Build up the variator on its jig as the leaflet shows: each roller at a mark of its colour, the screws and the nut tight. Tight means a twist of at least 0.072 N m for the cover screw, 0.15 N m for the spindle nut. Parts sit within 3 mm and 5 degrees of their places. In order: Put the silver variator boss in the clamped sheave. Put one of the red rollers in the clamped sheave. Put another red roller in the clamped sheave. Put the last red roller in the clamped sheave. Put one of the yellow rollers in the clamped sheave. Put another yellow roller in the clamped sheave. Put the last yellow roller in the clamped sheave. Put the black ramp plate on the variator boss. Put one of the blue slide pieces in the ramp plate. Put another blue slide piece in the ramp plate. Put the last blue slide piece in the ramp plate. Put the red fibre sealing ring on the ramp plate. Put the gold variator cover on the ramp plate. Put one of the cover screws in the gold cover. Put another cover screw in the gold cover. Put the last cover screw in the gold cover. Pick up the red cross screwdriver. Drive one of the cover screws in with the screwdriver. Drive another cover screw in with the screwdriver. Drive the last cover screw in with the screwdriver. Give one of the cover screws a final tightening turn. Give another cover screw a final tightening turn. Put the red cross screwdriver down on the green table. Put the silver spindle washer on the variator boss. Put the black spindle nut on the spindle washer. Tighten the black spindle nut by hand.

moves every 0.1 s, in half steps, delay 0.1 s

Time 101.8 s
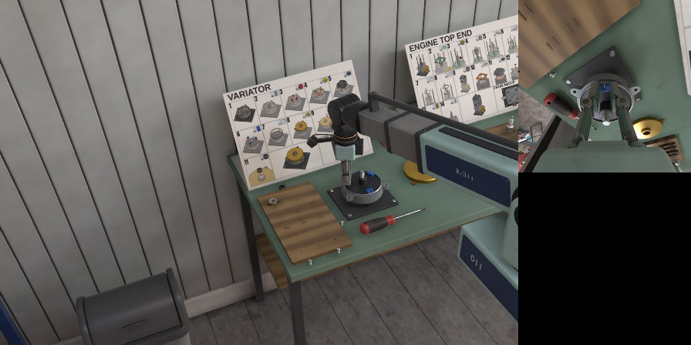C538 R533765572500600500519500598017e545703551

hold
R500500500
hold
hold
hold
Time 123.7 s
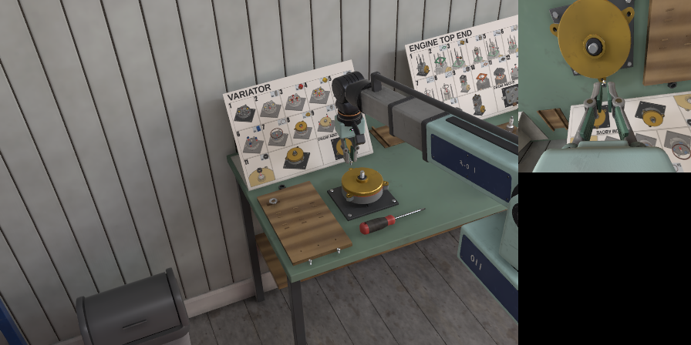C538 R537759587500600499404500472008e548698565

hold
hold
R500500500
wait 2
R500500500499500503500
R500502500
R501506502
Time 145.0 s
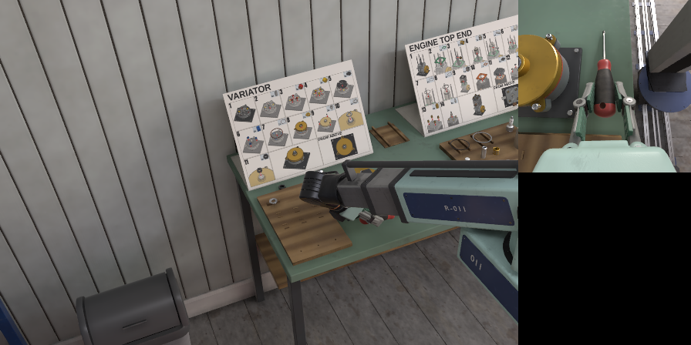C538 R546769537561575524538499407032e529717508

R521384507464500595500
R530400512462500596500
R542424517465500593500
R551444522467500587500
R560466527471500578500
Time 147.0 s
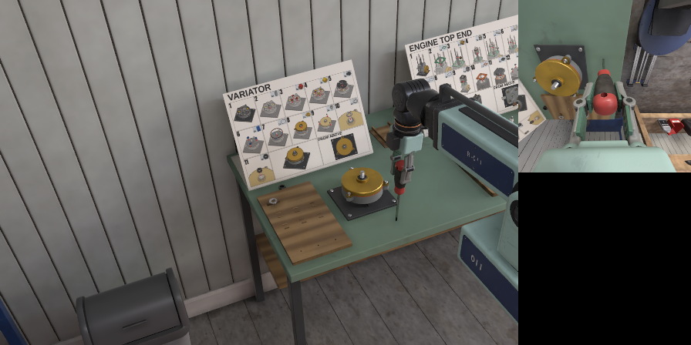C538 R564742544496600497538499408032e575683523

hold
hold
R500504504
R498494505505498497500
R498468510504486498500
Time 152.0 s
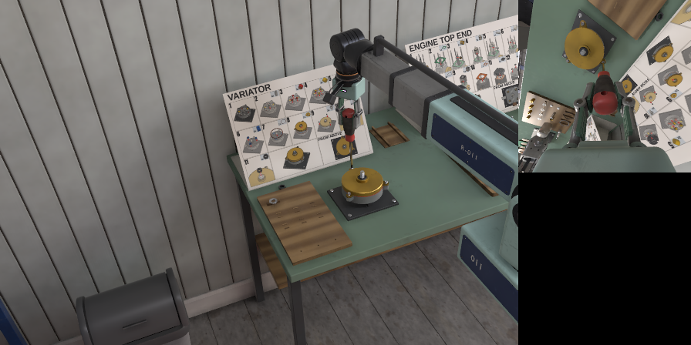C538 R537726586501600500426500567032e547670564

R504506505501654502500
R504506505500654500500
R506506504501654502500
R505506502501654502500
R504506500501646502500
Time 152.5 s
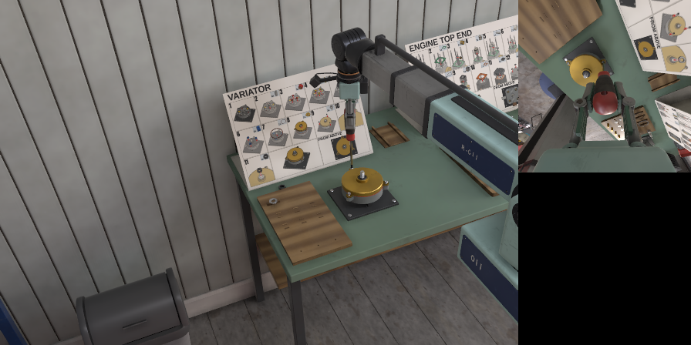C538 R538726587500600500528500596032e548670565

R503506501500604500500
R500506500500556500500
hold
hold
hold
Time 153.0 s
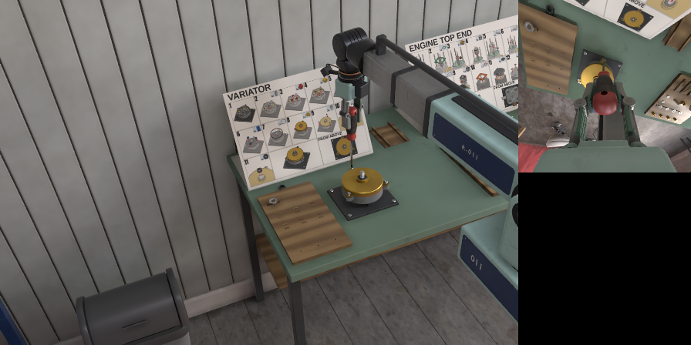C538 R538726587500600500575500566032e549670564

R500494500501494502500
R500486500501482502500
R498484501501440502500
R498488501500398500500
R496496500500366500500
R494500501500354500500
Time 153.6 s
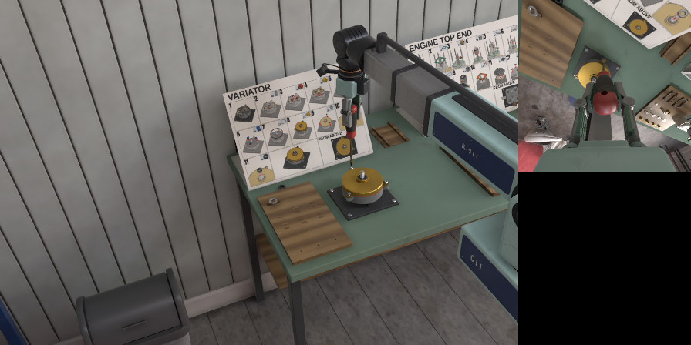C538 R538724587500600500554500584032e549668564

R495500498500350500500
R495500498500350500500
R496500495500350500500
R497500495500350500500
R497500495500350500500
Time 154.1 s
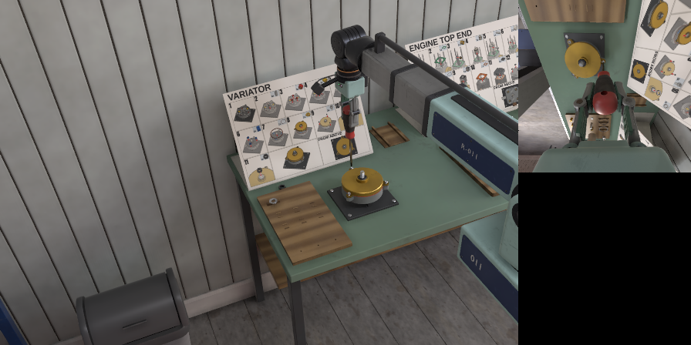C538 R537724587500600500452500588032e548668564

R500500496500348500500
R500500496500348500500
R502500495500348500500
R502500495500350500500
R505500496500350500500
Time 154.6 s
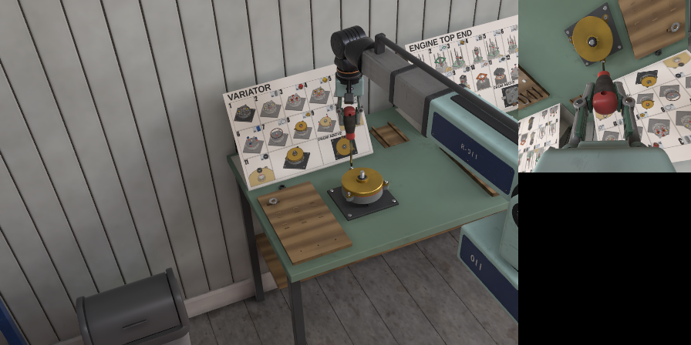C538 R537724586500600500400500497032e548668563

R505500496500350500500
R505500497500350500500
R506500499500348500500
R506500499500348500500
R505500502500348500500
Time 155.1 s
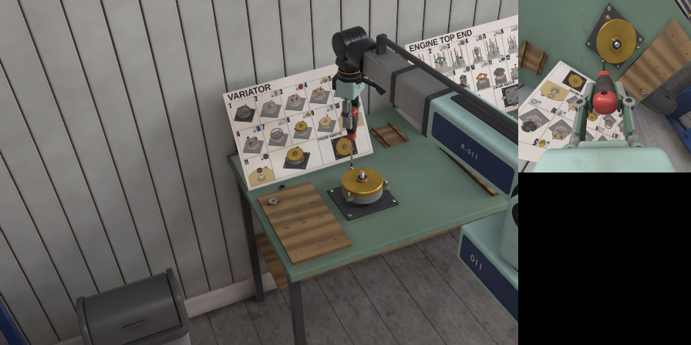C538 R538724585500600500457500410032e549668562

R505500502500350500500
R504500505500350500500
R504502505500358500500
R502510504501398502500
R500516500501452502500
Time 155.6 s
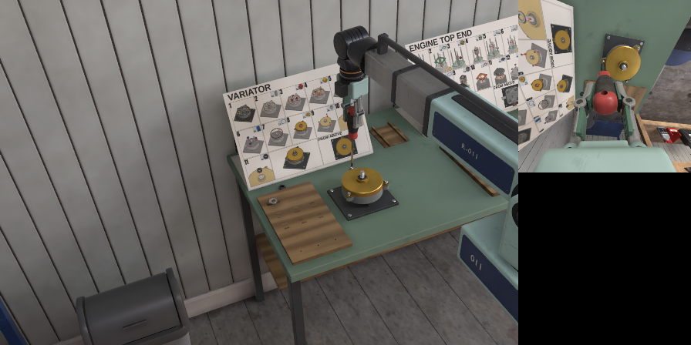C538 R539725585500600500560500420032e550669563

R499516498500530500500
R498508496500592500500
R496506495500634500500
R494506496500650500500
R495506498500654500500
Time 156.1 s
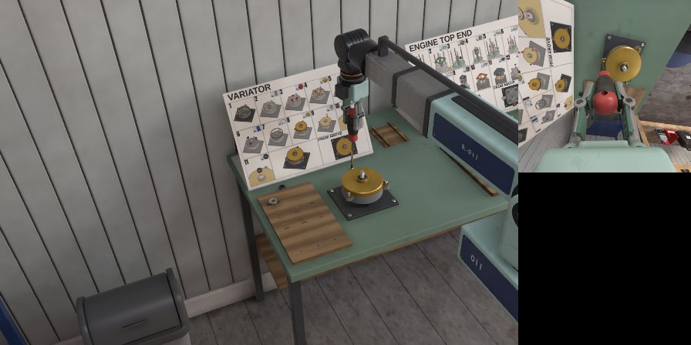C538 R539726585500600500545500410032e550670563

R493506499500654500500
R494506501498654501500
R495506503500654500500
R495506503498654501500
R495506504500656500500
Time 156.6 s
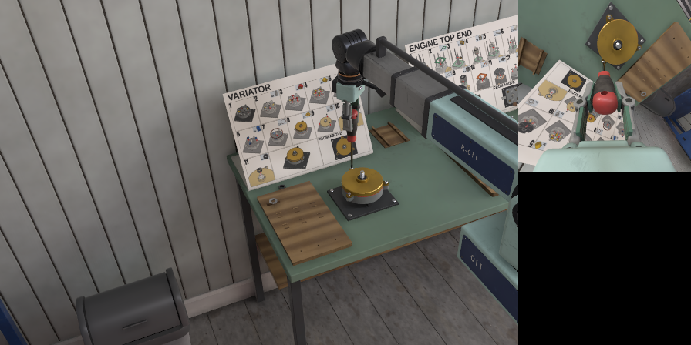C538 R538726585500600500440500420032e549670562

R495506504500656500500
R496506506500656500500
R498506505500654500500
R501506506501654502500
R501506506501654502500
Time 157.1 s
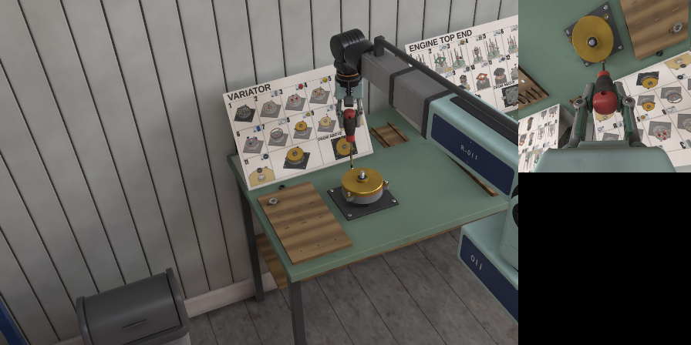C538 R537726586501600500402501518032e547670563

R503506505501654502500
R503506505500654500500
R504506505500656500500
R504506505500656500500
R505506502501656502500
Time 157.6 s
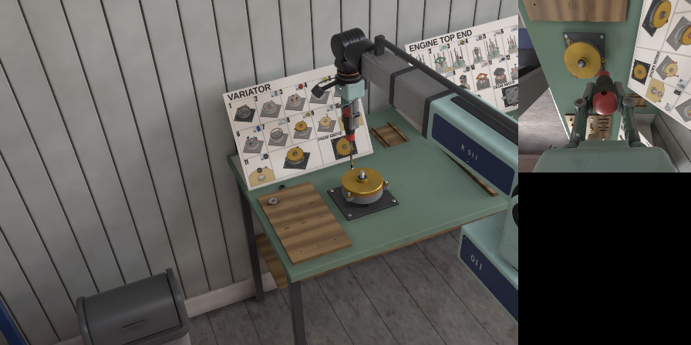C538 R537726587500600500472500596032e548670564

R504506500500654500500
R504506500500646500500
R503506501500606500500
R502506499
hold
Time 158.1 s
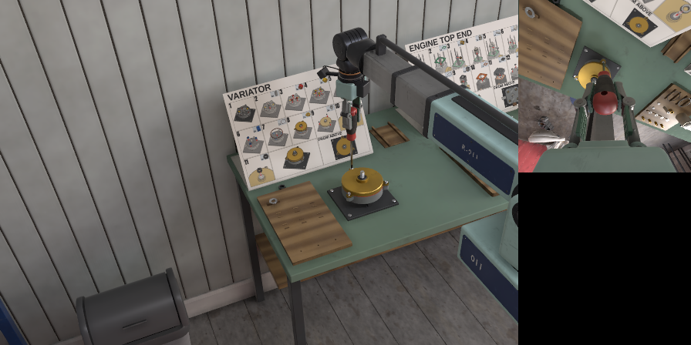C538 R538726587500600499569500572032e549670565

hold
hold
R500496500500496500500
R500486500500482500500
R498484501500442500500
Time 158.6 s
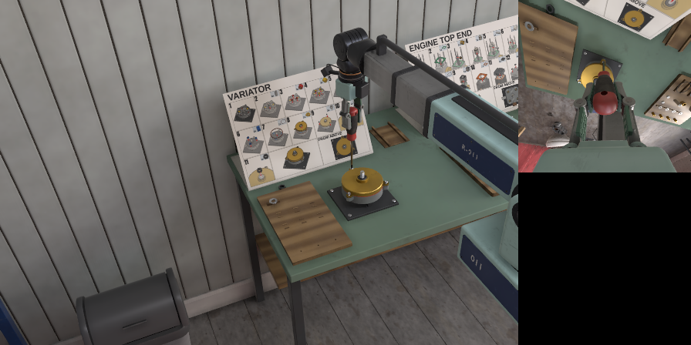C538 R539726587500600500574500567032e549670564

R496488500500398500500
R494496501500366500500
R494500501500352500500
R496500500501350502500
R496500497501350502500
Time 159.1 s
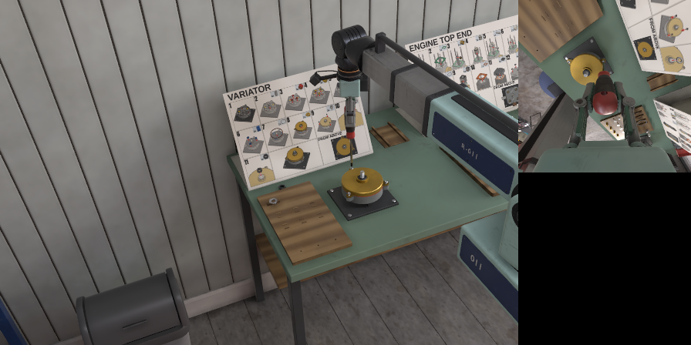C538 R538724587500600500504500600032e549668564

R496500497500350500500
R496500495500350500500
R497500495500350500500
R497500495500350500500
R500500496500348500500
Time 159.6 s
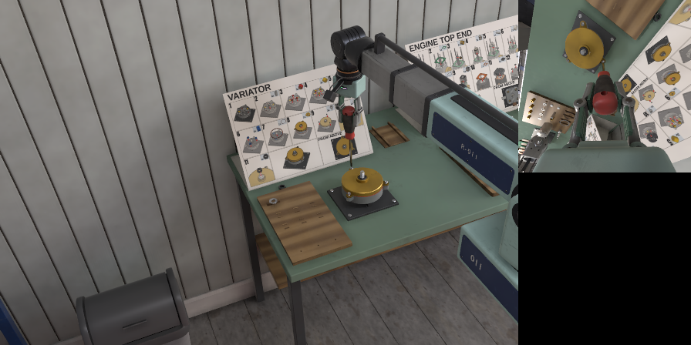C538 R537725586500600500413500550032e548668564

R500500496500348500500
R502500495500348500500
R504500494500350500500
R505500496500350500500
R505500497500350500500
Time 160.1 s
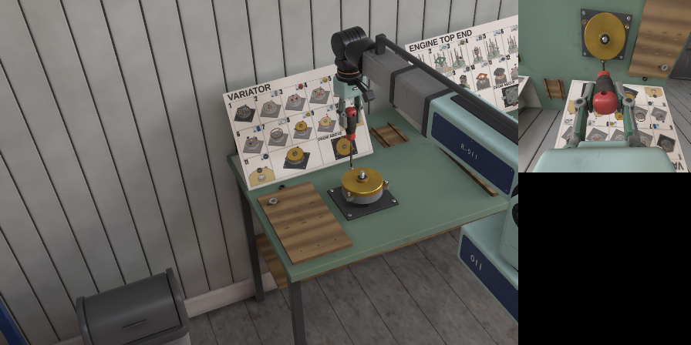C538 R537725585500600500416500445032e548669563

R506500499500350500500
R506500499500350500500
R505500502500348500500
R505500502500348500500
R504500503500348500500
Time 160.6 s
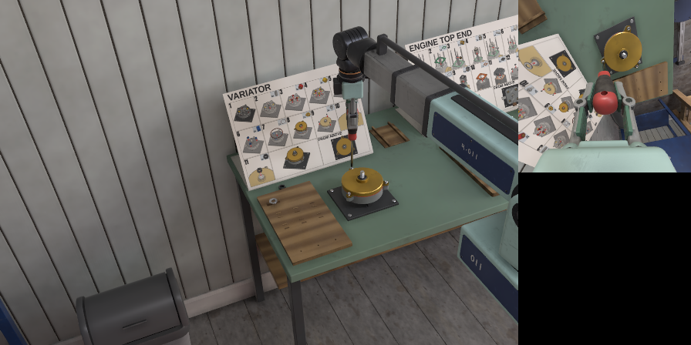C538 R538725585500600500521500402032e549669563

R504502503501358502500
R502508504501398502500
R501516502501454502500
R499514498500530500500
R498510496500592500500
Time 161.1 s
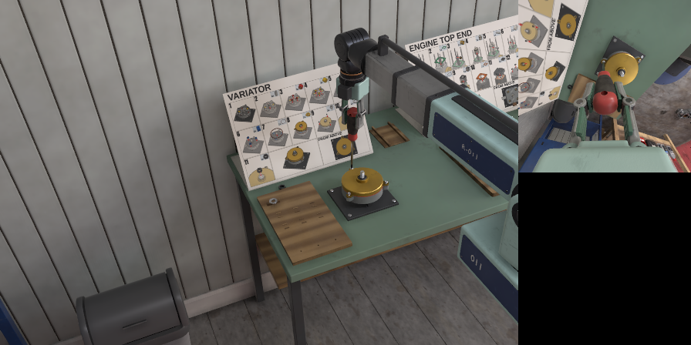C538 R539726585500600500575500434032e550670563

R496508497500634500500
R495506498500650500500
R495506498500654500500
R493506499500654500500
R494506501500654500500
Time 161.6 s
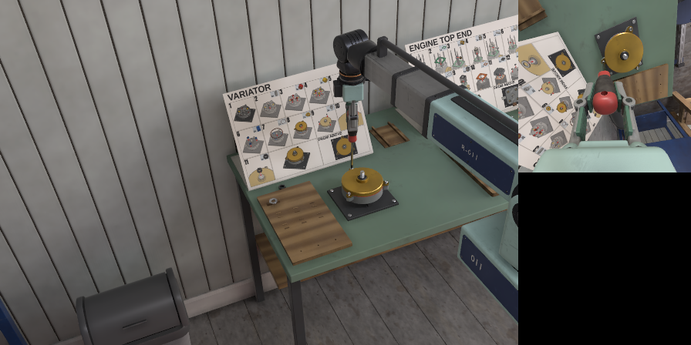C538 R538726585500600500480500402032e549670562

R495506503498654501500
R495506504498654501500
R495506504498654501500
R495506504500654500500
R498506505500656500500
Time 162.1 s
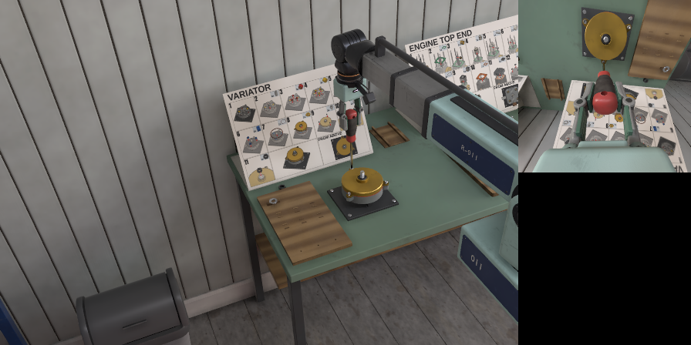C538 R537726585500600500407500463032e548670563

R498506505501656502500
R501506506501656502500
R501506506501654502500
R503506505500654500500
R503506505501654502500
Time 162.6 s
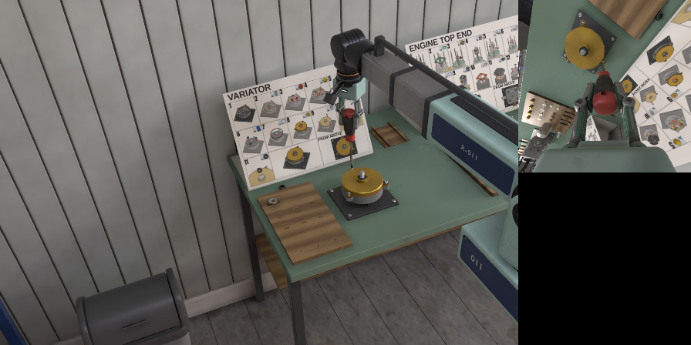C538 R537726586500600500434500575032e548670564

R504506505501654502500
R505506502501654502500
R505506502500654500500
R504506500500656500500
R504506500500648500500
